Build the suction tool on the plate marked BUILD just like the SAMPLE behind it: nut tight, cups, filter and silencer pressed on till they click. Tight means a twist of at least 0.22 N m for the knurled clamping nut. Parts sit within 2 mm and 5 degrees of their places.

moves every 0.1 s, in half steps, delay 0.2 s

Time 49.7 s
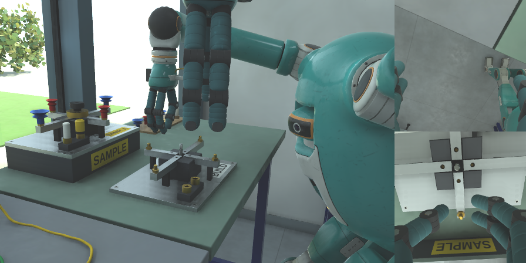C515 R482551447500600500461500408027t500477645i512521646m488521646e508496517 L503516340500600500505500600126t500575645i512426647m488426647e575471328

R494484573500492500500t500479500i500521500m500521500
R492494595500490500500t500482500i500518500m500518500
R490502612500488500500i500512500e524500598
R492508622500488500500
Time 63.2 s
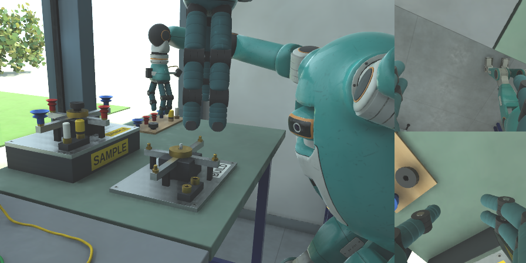C515 R470557529500600499559499419049t500467646i512532646m488533647e532503570 L503516340500600500505500600126t500575645i512426647m488426647e575471328

R479532577502488501500
R485536546502492501500
R494534521
R499520506500498500500
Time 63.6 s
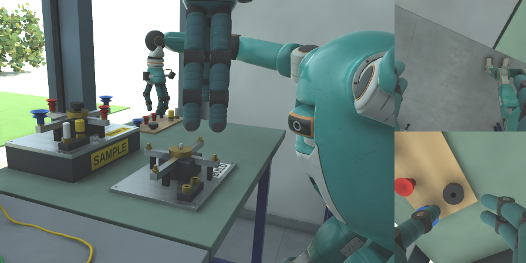C515 R465561547500600499567500426049t500467646i512532646m488533647e536505573 L503516340501600500505500600126t500575645i512426647m488426647e575470328

R500506500
hold
hold
R495522497t500502499i500499500m500498499
R491542495t500506499i500496500m500494499
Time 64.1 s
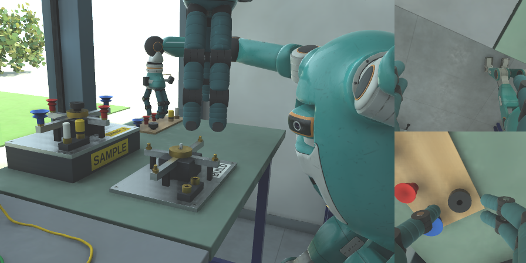C515 R465566550500600500568500427049t500467646i512532646m488533647e536507573 L503516340500600500505500600126t500575645i512426647m488426647e575470328

R492548498t500503499i500498500m500497499
R497540501t500507499i500494499m500494499
R500522500t500498500i500499500m500501500
Rt500498501i500500501
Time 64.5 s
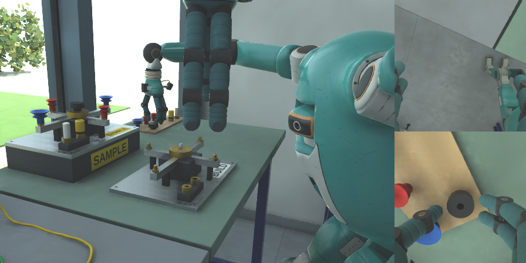C515 R463573549500600500568500427042t500471645i512530646m488529646e535510573 L503516340500600500505500600126t500575645i512426647m488426647e575470328

Rt500496501i500502501
R500500500t500503500i500496500m500497500
Rt500505500
Ri500494499
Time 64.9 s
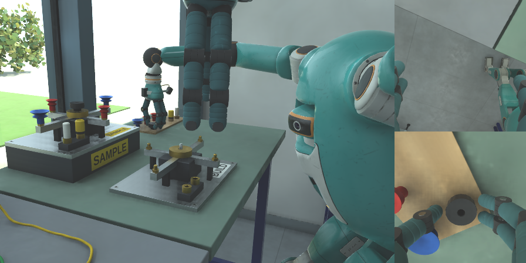C515 R463576549500600500568500427043t500470645i512530647m488529646e535511573 L503516340500600500505500600126t500575645i512426647m488426647e575470328

Rt500504500i500495500m500496500
Rt500504500i500495500m500496500
Rt500504500
Rt500499500i500501500m500496500
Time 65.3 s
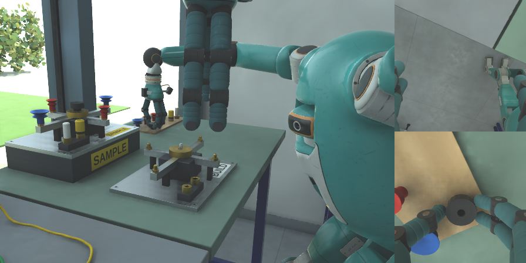C515 R463576549500600500568500427033t500475645i512524646m488525646e535511573 L503516340500600500505500600126t500575645i512426647m488426647e575470328

Rm500496501
Rt500507498i500494498m500496499
Rt500520493i500484495m500488496
R500498500t500522492i500483495m500486495
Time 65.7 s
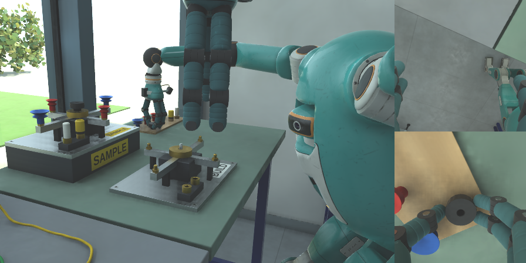C515 R463576549500600500568500427032t500474646i512524647m488522647e535511573 L503516340500600500505500600126t500575645i512426647m488426647e575470328

R500490500t500522491i500482494m500484494
R500478500t500523491i500481494m500483494
R500466500t500522491
R501462498
